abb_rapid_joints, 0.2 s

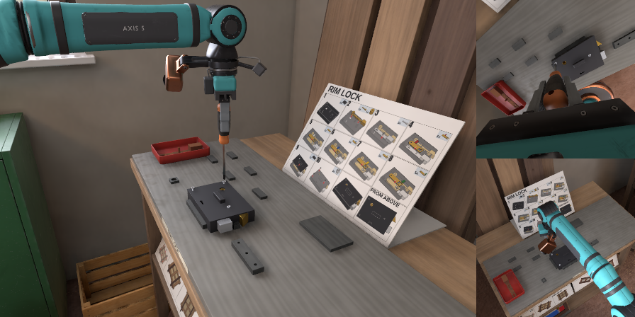R joints -3 9 81 0 89 -160, 752 36 214, 0 1 -100, -29 -96 -1, 33. Camera 464 -708 478, 37 84 -41, 92 -40 0
MoveAbsJ [-2.8,9.2,81.1,0.3,89.4,-160.5], vmax, fine, tool0;
g_MoveTo 32.9;

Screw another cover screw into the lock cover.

MoveAbsJ [-3.1,9.3,81.0,-0.1,89.7,-164.6], vmax, fine, tool0;
g_MoveTo 23.4;
